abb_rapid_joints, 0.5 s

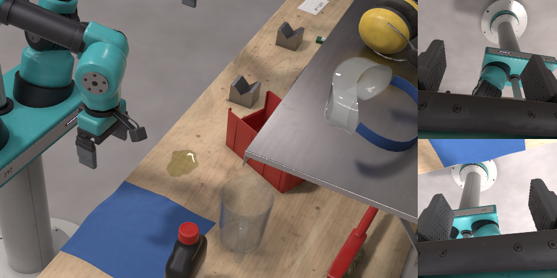R joints -15 18 96 -20 72 21, 565 -258 1166, 0 0 -100, 1 -100 0, 94. L joints -17 4 102 -19 81 22, 465 289 1244, 0 0 -100, 0 -100 0, 94. Camera 1182 -1030 2061, -33 67 -66, 86 50 8
T_ROB_R: MoveAbsJ [-14.6,17.8,96.4,-20.3,72.4,21.5], vmax, fine, tool0;
T_ROB_R: g_MoveTo 94.0;
T_ROB_L: MoveAbsJ [-17.5,3.7,102.0,-19.2,81.0,21.6], vmax, fine, tool0;
T_ROB_L: g_MoveTo 94.0;

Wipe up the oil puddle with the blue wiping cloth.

T_ROB_R: MoveAbsJ [-11.3,26.9,100.8,-23.1,58.8,23.6], vmax, fine, tool0;
T_ROB_L: MoveAbsJ [-16.9,3.4,102.1,-19.4,81.1,21.0], vmax, fine, tool0;
